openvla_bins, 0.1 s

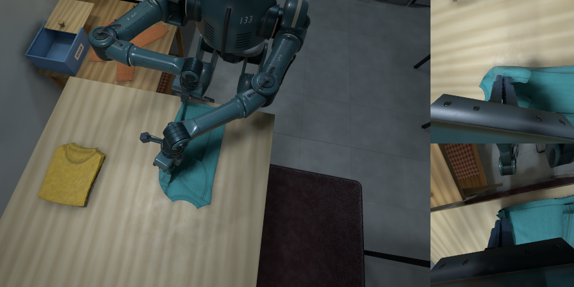R -129 -184 933, -26 28 92, 95 26 19, 3. L -176 72 789, -34 44 83, 43 -71 56, 4. Base. Camera 884, 4 -33 -94

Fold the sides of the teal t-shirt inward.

128 128 128 128 127 128 1 129 130 126 123 132 131 14 128 128 128
